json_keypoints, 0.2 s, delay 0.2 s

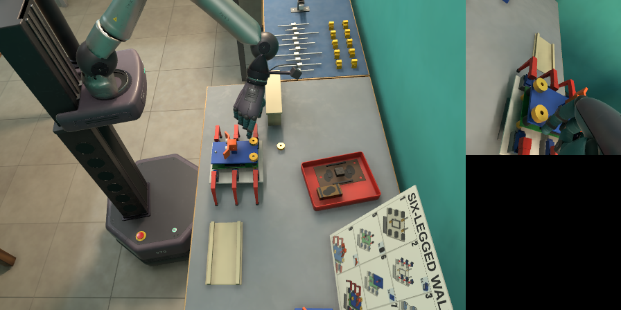R 483 -212 116, -9 5 -100, -50 -87 0, 49, tips 15 -1 125, 15 83 127, 7 43 74, -10 40 66, -21 40 59. Base. Camera 425 -919 972, -2 58 -81, 98 -13 -12
{"arm": {"points": [493.8, -217.8, 235.7, 500.6, -182.0, 116.3, 466.4, -241.8, 116.3], "thumb": [15.1, -0.7, 124.6], "index": [15.0, 83.1, 126.5], "middle": [6.6, 43.3, 73.7], "ring": [-10.1, 40.3, 66.0], "little": [-21.1, 39.5, 59.2]}, "base": [0.0, 0.0, 0.000]}

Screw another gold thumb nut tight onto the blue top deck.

{"arm": {"points": [512.0, -219.3, 236.4, 520.1, -181.1, 117.1, 483.3, -245.5, 117.0], "thumb": [14.9, -1.1, 124.2], "index": [15.3, 93.7, 125.2], "middle": [6.6, 43.2, 73.3], "ring": [-10.2, 40.2, 65.9], "little": [-21.5, 39.7, 58.8]}}
